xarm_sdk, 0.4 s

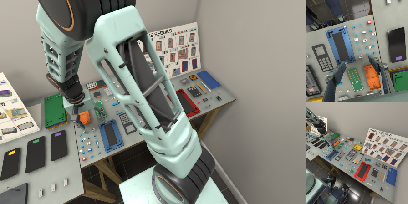R 421 204 73, 0 0 -100, 0 100 0, 85. Base. Camera -13 101 660, 55 -28 -78, -45 -89 0
arm.set_servo_cartesian([420.8, 203.6, 72.7, -179.8, 0.0, 179.8])
arm.set_gripper_position(523)
base.move(0.0, 0.0, 0.0)

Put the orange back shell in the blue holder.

arm.set_servo_cartesian([436.0, 209.7, 70.0, -179.9, 0.0, 179.8])
base.move(-0.1, 0.1, 0.0)
